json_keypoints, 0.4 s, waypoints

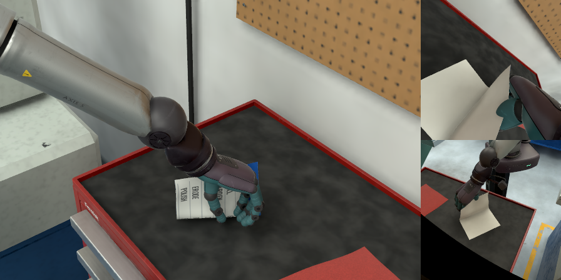R 385 -329 32, -11 -4 -99, 45 -89 -1, 16, tips 15 31 125, 21 62 125, 4 62 125, -13 63 122, -28 65 109. Camera -316 -375 720, 79 9 -60, 12 -99 1
{"arm": {"points": [397.7, -323.5, 151.1, 376.6, -312.7, 32.2, 392.7, -344.8, 31.8], "thumb": [15.2, 31.4, 124.5], "index": [20.9, 62.4, 125.3], "middle": [4.3, 62.1, 125.3], "ring": [-12.5, 63.2, 122.0], "little": [-27.7, 64.7, 108.9]}}

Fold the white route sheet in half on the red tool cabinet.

{"arm": {"points": [443.6, -304.3, 140.8, 391.3, -308.1, 31.5, 404.9, -339.8, 31.6], "thumb": [15.4, 31.1, 124.6], "index": [20.8, 62.3, 125.0], "middle": [4.2, 62.7, 125.3], "ring": [-12.5, 63.3, 122.0], "little": [-27.6, 65.1, 108.7]}}
